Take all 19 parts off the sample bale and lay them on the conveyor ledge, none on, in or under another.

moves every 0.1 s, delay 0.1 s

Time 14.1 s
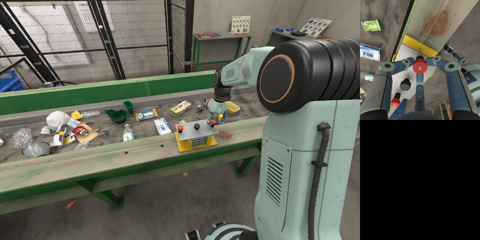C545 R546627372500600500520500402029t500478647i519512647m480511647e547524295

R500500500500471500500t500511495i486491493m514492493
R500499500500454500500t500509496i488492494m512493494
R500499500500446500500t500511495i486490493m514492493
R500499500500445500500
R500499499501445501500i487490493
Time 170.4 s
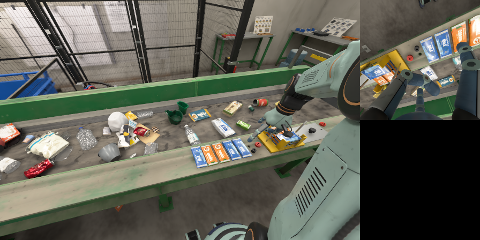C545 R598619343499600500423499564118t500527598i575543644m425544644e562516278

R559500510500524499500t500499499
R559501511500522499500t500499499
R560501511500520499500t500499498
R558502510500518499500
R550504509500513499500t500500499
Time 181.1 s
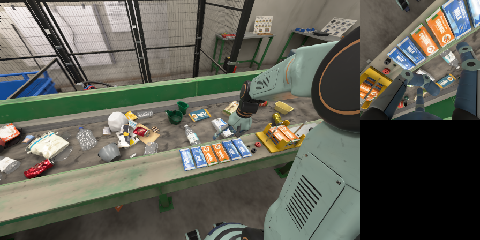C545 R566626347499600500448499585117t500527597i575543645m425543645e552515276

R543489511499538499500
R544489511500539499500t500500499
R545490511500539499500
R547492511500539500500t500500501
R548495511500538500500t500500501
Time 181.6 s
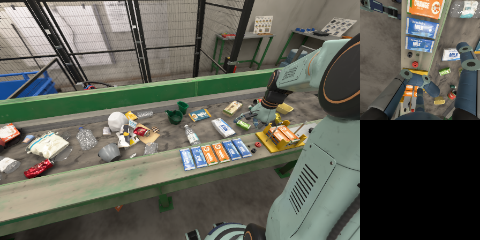C545 R591619353500600500520500598117t500526595i575543645m425543645e560518282

R551496512500539499500t500501502
R553498513500538499500
R555500513500537499500t500501502
R560501514500536500500t500500501
R561501514500533500500t500499499
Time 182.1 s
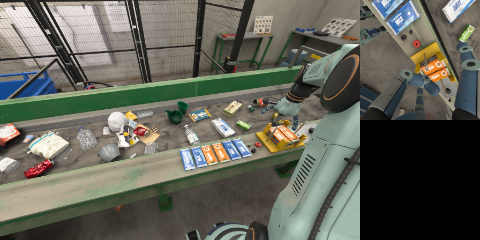C545 R619617359499600500580500560118t500527598i575543645m425543645e573525292

R553503512500525499500
R541505510500516499500
R524507506500508499500t500499498
R510507502
R501504501t500500499
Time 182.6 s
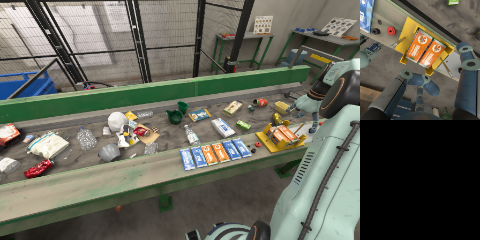C545 R644619365499600500597501522117t500526596i575543645m425543645e589539300

hold
Rt500501501
R500500500
R500502500t500501502
R500513500
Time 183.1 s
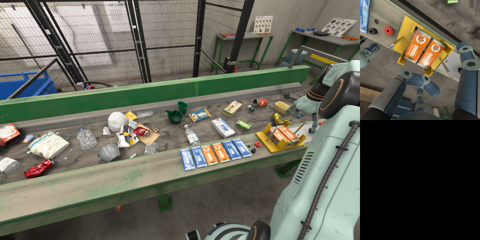C545 R645620365500600500597500523117t500526596i575543645m425543645e590540301

R500526500t500501502
R500536500t500500501
R500541500t500499499
R500537500t500499499
R500531500t500499499
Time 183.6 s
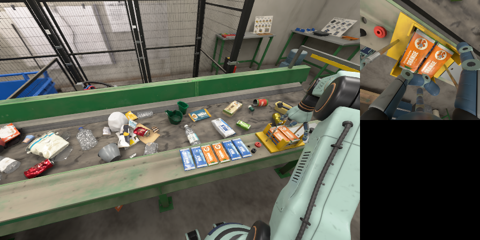C545 R645637365500600500597500523117t500527598i575543645m425543645e591543303

R500521500t500499498
R500513499
R500505500t500500499
R500501500
R500500500t500500501
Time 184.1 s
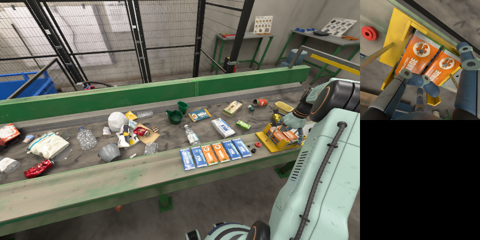C545 R645645365500600500597500523117t500526596i575543645m425543645e593547306

Rt500501501
Rt500501501i496497501m504498501
Rt500501502i497498501m503499501
Ri497498501m503499501
Ri497498501m503498501
Rt500499499
Ri497498500
Rt500499499i497499500m502499500
Rt500499498i497498500m502499500
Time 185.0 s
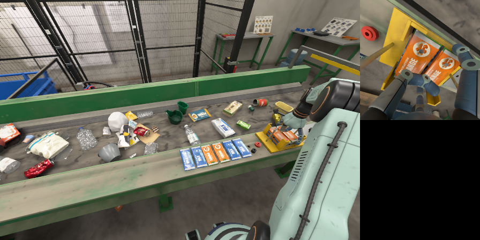C545 R645645365500600500597500523107t500526597i568539646m430540646e593547306

Ri496498501m502499500
Rt500500499i496498500m503498500
Ri495498501
Rt500501501i494498501m504499501
Ri492497502
R500499500t500501502i492497502
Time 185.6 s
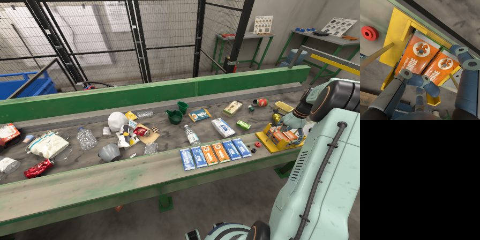C545 R645645365500600500597500523103t500526596i565537646m432538646e593547306

R498493500i493498501m505499501
R496486500t500501502i494499501
R491480499
R488476498
R491468498
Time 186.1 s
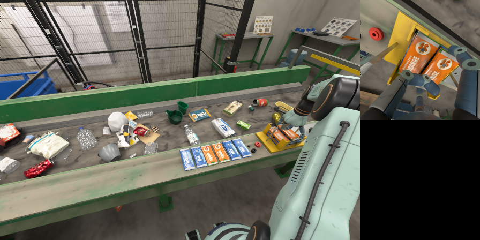C545 R643640365500600500597500523103t500527599i563535647m431538645e591544304

R496462499
R496460499
R491464498
R484476497
R481489496
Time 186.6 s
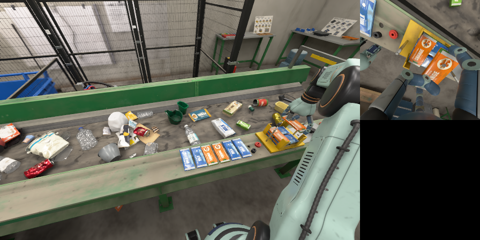C545 R639622364500600500597500523103t500528599i563535647m431538645e585536299

R488496497
hold
R500500500
hold
R497500499
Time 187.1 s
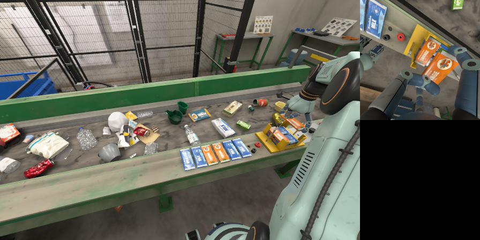C545 R633617363500600500597500523103t500528599i563535647m431538645e582532297

R485500496
R471499493
R456499490
R445500487
R439500486
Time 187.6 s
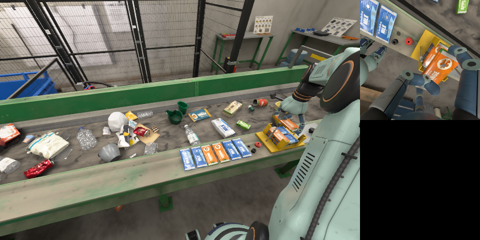C545 R621617360500600500597500523103t500528599i563535647m431538645e575527293

R440500486500501501500
R439503485
R439505486
R439508486
R440510486
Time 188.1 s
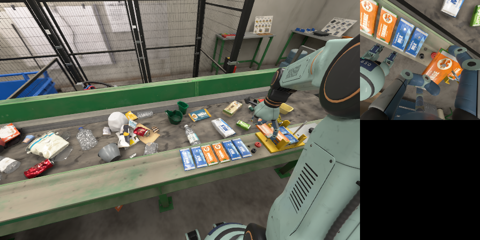C545 R588619352500600501598499522103t500528599i563535647m431538645e558517281

R441511487499501501500
R440511487
R440512487
R441512487
R440512486
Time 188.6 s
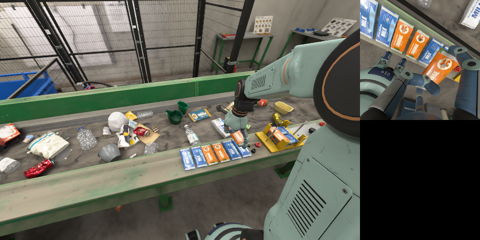C545 R556625345501600500598499521103t500528599i563535647m431538645e549514274

R440512487
R440512487500501501500
R439513487
R441512487
R439513487
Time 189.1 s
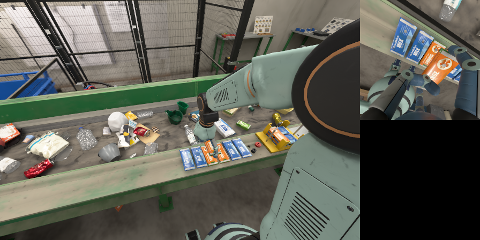C545 R523631338501600500598499521103t500528599i563535647m431538645e542514274

R440513488
R441516487
R445524488
R453532491
R469536494
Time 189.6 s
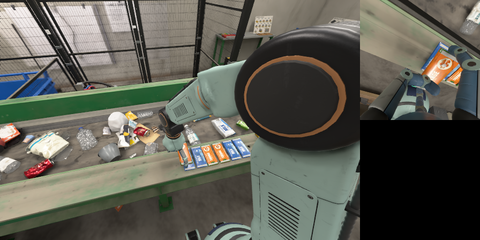C545 R491640330501600501598499521103t500528599i563535647m431538645e529519280

R485535497
R496526500
R499517500
R500507500
R500502500500500500500
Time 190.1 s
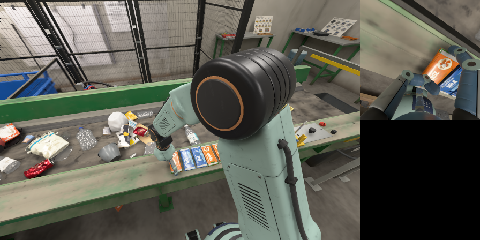C545 R482656329500600500598500521103t500528599i563535647m431538645e519526288

hold
hold
Rt500499499i500500501m495503498
Ri502501501m493504498
Ri501501501m492504497
Ri503502500m496503499
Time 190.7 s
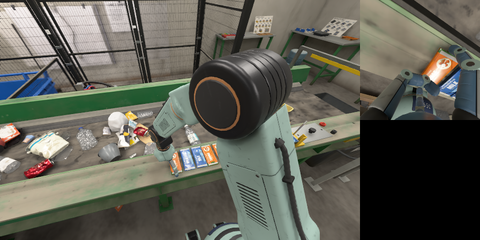C545 R482656329500600500598500521108t500527598i564536647m426542644e519526289

Ri504503499m499501500
Rt500500501i505503499m501500502
Ri505503498
Ri504503498
Rt500499499i504503499
Rm501500500
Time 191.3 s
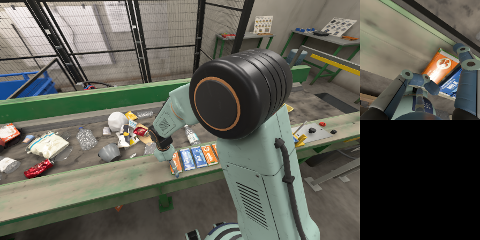C545 R482656329500600500598500521115t500527599i571540646m424543644e519526289

Rt500499498i502501499
Rt500500498i502501499
R500498500
R500489500
R502478501
R512466503500495500500t500500501
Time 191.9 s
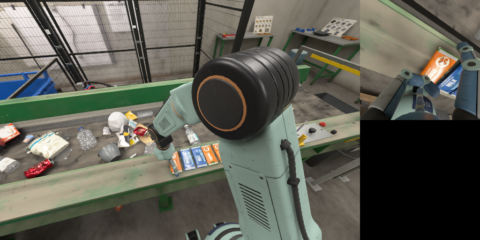C545 R483653329500600500598500521117t500526596i575543644m425543644e520525287

R524460506500489500500
R540466509500483500500t500501501
R552476512500478500500t500501501
R557483514500474499500t500501502
R560487514500471499500t500500501
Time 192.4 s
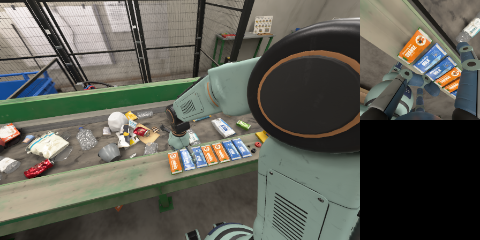C545 R502636333499600501588501548118t500527597i575543644m425543644e534517278

R561488514500469499500t500499499
R560488514500467499500t500499499
R559489514500465499500t500499499
R560489515501463499500t500499498
R559489514501463499500
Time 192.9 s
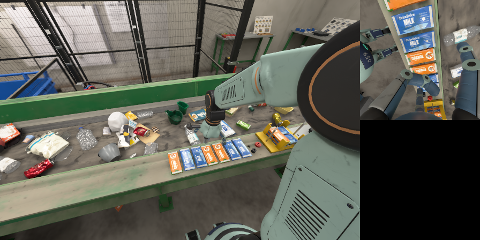C545 R535629340499600500543501590117t500526597i575543644m425543644e544514273

R560489514501462499500t500500499
R559489514500462498500
R559489514500461498500t500500501
R558490514501461499500t500501501
R559489514501461499500t500501502
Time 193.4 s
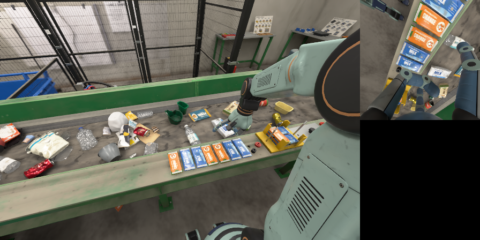C545 R567623347499600500473500596117t500526596i575543644m425543644e551514275

R559490514500462498500
R559491514500462498500t500501502
R560493514501463499500t500500501
R561496514501464499500t500499498
R561498514501466499500t500499499
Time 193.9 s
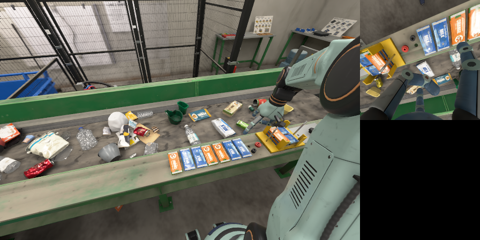C545 R599617354499600500416499554118t500527598i575543644m425543644e562519284

R562500515500467499500t500499498
R561501515500470498500
R561502515501471498500
R561502514501474499500
R559502514501478499500
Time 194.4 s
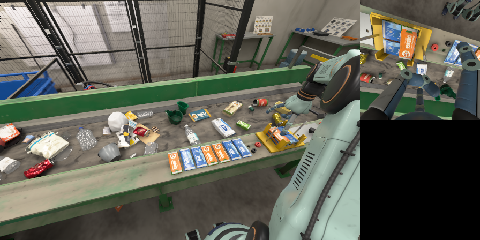C545 R633617362499600500400499498117t500526596i575543644m425543644e580530296

R549504512501484499500t500500501
R536507508501490499500
R519507505t500501501
R507506502t500501501
R501504501t500501502
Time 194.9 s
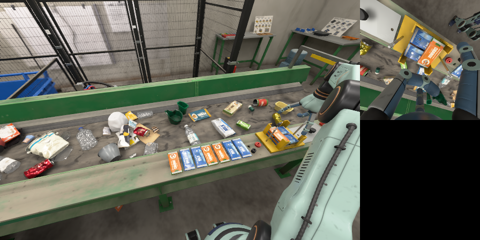C545 R652619366499600500403499477117t500526597i575543644m425543644e595545303

Rt500500501
Rt500499498
Rt500499499
R500502500t500499498
R500513500
R499525500
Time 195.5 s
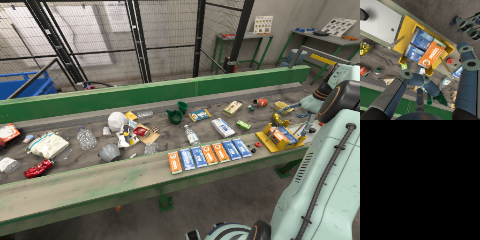C545 R652620367500600500403500478117t500526596i575543644m425543644e595545303

R499535500
R500540500
R500537500t500500501
R500531500t500501501
R500521500t500501501
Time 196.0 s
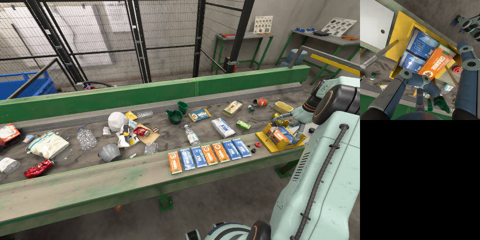C545 R652639367500600500403500478117t500526596i575543644m425543644e597550306

R500512500t500501501
R500505500t500501502
Rt500500501
Rt500499498
Rt500499499
Rt500499499i494497503m505497502
